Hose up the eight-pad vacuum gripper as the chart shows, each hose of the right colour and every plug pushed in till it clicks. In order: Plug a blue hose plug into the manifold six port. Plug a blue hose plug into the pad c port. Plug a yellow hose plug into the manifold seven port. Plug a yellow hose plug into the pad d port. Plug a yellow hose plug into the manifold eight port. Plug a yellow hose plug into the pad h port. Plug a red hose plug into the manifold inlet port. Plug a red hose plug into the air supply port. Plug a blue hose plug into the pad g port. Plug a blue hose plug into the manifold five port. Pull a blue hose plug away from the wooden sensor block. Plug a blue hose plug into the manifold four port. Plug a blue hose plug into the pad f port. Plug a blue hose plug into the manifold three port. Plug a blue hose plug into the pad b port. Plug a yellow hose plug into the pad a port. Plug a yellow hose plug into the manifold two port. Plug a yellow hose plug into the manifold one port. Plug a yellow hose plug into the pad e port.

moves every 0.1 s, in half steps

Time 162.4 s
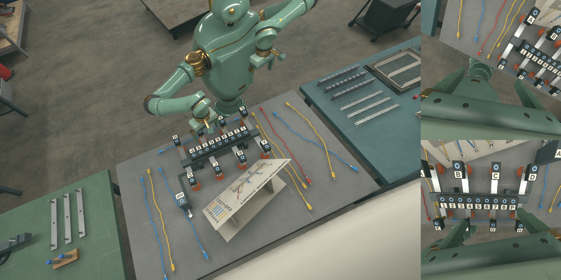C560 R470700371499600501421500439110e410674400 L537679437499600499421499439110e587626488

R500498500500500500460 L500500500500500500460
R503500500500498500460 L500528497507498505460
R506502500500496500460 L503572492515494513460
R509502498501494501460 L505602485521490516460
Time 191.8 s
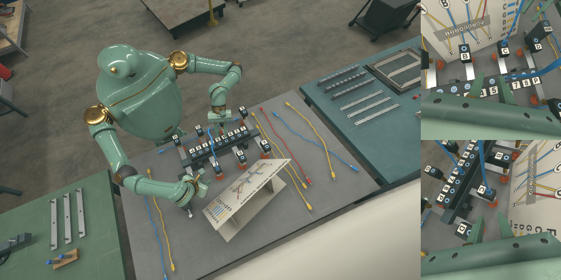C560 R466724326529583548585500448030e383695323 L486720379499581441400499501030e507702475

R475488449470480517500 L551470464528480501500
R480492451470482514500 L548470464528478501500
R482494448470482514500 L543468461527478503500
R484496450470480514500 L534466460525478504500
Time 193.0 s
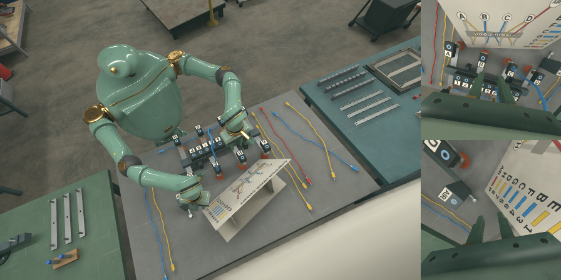C560 R459722294498599485600500491030e394680328 L503698353499600498413498451030e495665424

L501486486
R500500497
L501500504500500500500
L500500503
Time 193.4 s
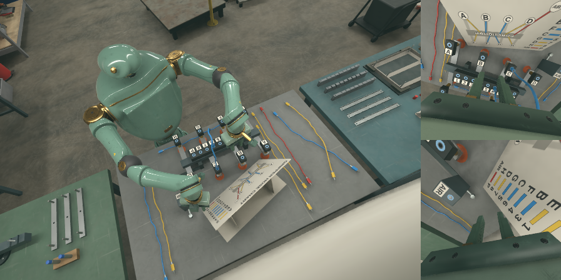C560 R459723293499598482600500493030e394680328 L503697353498600500414499449030e491663420

hold
hold
B499500497
B498499489
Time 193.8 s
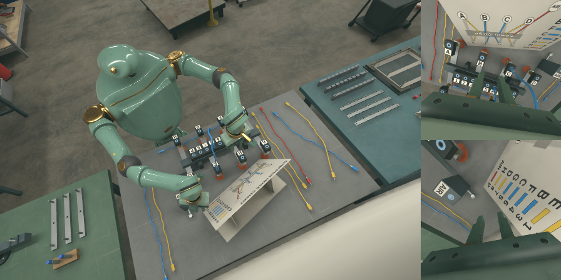C560 R458723292499598482600500492030e393680328 L503697352498600500414499450030e491663420

R499498501 B496498477
L496498498 B493497465
B490496454
B488496444
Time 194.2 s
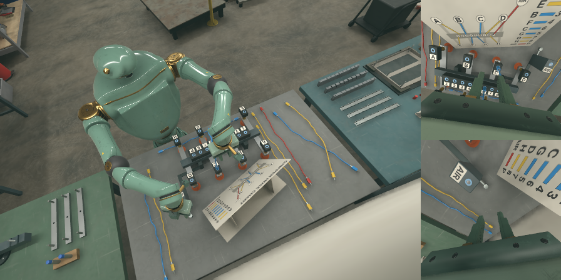C560 R440723286497598483598500482030e379680328 L491697341498600500409499458030e486663410

B486496436
B485495429
B485495426
B484495423
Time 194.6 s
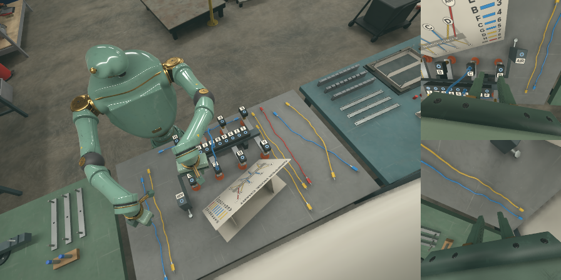C560 R396723280493598484591500460030e350680334 L458697322499600501402499480030e471663392

B484494424
R500498503499500501500 B484494425
B485495429
B487496436
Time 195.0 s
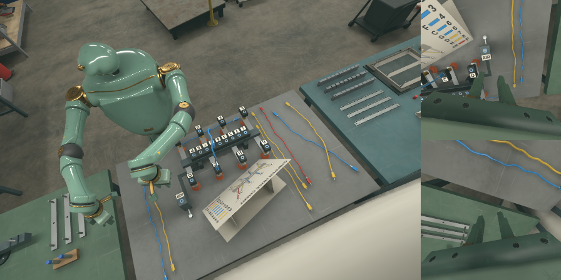C560 R354723284489598485580500441030e321680347 L423697311499600501400499502030e452663376

B488496444
B490496454
B493497465
B495498477
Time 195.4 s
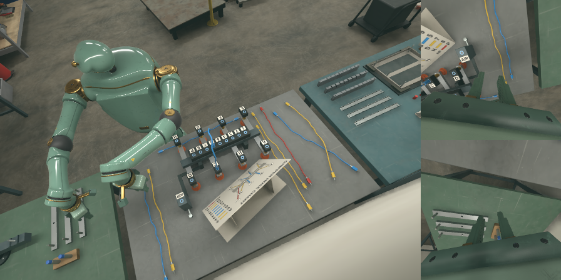C560 R330723290487598487572500431030e304680358 L403697308499600501401499515030e438663368

B498499489
hold
hold
hold
